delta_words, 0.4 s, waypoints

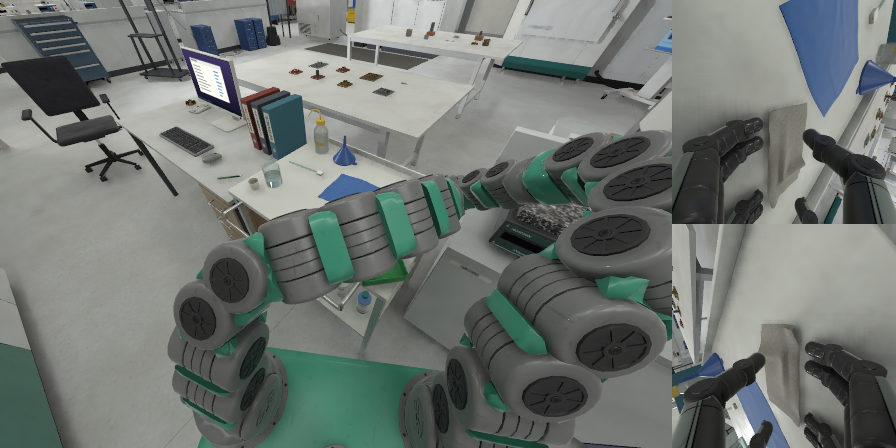R 319 605 655, -18 73 66, 19 68 -71, 43, tips 0 -29 146, 12 31 146, -12 30 146. L 216 605 628, -18 73 65, -19 -68 71, 43, tips 0 29 145, 12 -30 146, -12 -30 146. Camera 639, 0 75 66, 100 0 0

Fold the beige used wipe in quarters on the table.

R right 5 up 26 near 20 tipnear 11 ccw 1 tipright 3 open 2t500501499i500501502m500501501 L left 7 up 45 near 25 tipnear 16 ccw 3 tipright 6 open 1t500499500i500500500m500500500
